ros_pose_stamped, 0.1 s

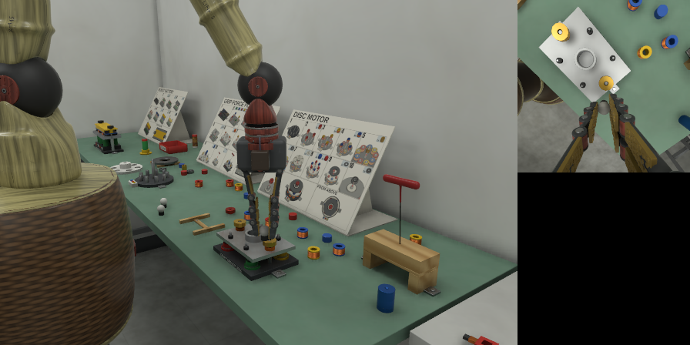R 430 -241 115, 1 -1 -100, 86 -52 2, 19. Base. Camera 98 -934 449, 40 87 -28, 91 -42 -1
pose: {position: {x: 0.4297, y: -0.2409, z: 0.1154}, orientation: {x: 0.871, y: 0.492, z: 0.003, w: 0.009}}
gripper: {position: 0.0189}
base: {forward: 0.0000, left: 0.0000, turn_left: 0.000}

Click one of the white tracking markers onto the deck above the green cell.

pose: {position: {x: 0.4144, y: -0.2016, z: 0.1141}, orientation: {x: 0.842, y: 0.540, z: 0.001, w: 0.004}}
gripper: {position: 0.0000}
